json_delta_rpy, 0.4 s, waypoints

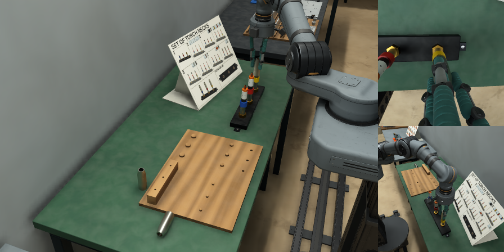R 429 -498 155, 0 0 -100, 68 -73 0, 28. Base. Camera 167 1010 892, 29 -76 -58, -93 -36 0

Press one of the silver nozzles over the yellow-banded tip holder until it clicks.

{"arm": {"position": {"x": -0.1, "y": 0.2, "z": -13.7}, "rotation": {"roll": 0.1, "pitch": 0.0, "yaw": 0.0}, "grip": 0.00}, "base": {"forward": 0.0, "left": 0.1, "turn_left": 0.0}}
